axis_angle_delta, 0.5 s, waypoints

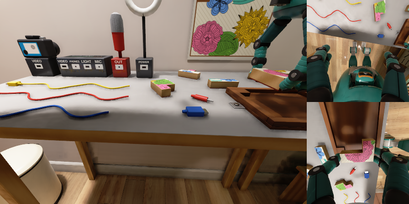R 392 -242 852, 0 1 -100, -99 14 0, 72, tips 0 -47 145, 12 42 147, -12 42 147. L 368 49 1020, 0 0 -100, 0 -100 0, 126, tips 0 75 145, 12 -74 147, -12 -74 147. Base. Camera 183 -6 907, 89 -6 -45, -7 -100 0

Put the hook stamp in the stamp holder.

right position: -1.8 0.5 -3.0; rotation: -0.34 0.36 0.87 0.6; gripper: 5.7; thumb: 0.0 1.5 -0.1; index: 0.0 -1.2 -0.1; middle: 0.0 -1.2 -0.1
left position: 0.0 0.0 0.0
base: 0.0 0.0 0.0
